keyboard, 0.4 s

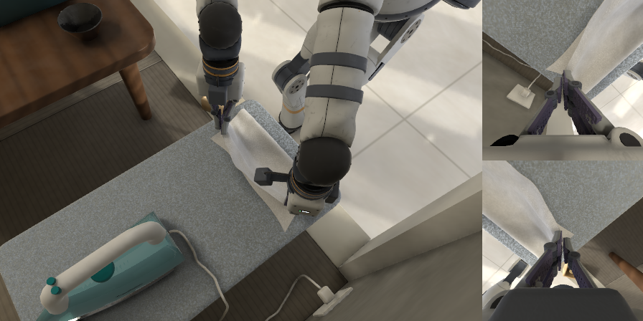R -20 605 396, 0 99 -13, -99 1 13, 2. L 128 611 211, 3 100 6, 19 -7 98, 2. Camera 879, 3 89 45, 100 -4 0

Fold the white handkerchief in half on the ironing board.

R> d39 r38 w30 i2 l1 z3 L> d36 r40 w24 i3 l4 z2
